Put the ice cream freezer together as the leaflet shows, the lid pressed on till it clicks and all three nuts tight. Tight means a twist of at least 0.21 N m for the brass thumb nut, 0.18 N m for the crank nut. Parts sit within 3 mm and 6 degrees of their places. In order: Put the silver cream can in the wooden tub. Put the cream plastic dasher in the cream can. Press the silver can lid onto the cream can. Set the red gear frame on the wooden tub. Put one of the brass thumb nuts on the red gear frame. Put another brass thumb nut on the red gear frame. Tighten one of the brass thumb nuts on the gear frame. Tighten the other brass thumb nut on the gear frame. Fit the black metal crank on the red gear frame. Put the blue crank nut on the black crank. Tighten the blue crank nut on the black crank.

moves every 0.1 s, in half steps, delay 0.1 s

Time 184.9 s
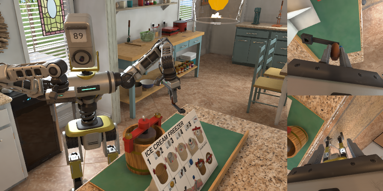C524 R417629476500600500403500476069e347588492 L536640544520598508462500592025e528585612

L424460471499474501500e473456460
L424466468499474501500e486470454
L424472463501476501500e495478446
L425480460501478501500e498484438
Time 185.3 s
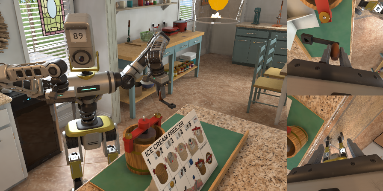C524 R417629476500600500403500476069e347588492 L519632538518598512444500583025e523575604

L424488453499476501500e500490431
L422494449499476501500e500494425
L422496449499478501500e497496418
L422498449499478501500e494500417
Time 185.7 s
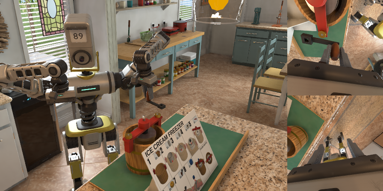C524 R417629476500600500403500476069e347588492 L503630528516598515430500572025e522572589

L432498453499480501500e495504425
L443498460500482503500e494508436
L458498471498488504500e494508454
L471498483499492501500
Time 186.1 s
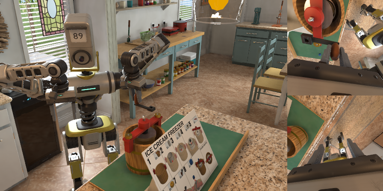C524 R417629476500600500403500476069e347588492 L489629519513598517421500561025e520572573

L485498492e498502486
hold
hold
hold
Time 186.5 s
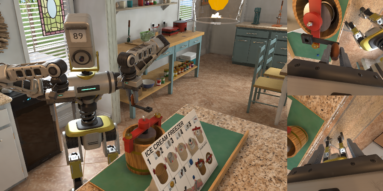C524 R417629476500600500403500476069e347588492 L486629518512598517419500559025e519573569

L496500496
L494500490e505510485
L491502484e512520474
L491506481e512524468
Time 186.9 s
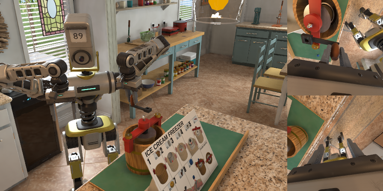C524 R417629476500600500403500476069e347588492 L486629517512598517419500559025e519574567

L488506481e511528464
L486504481e512532460
L487504482e512532462
L491504487e510528469
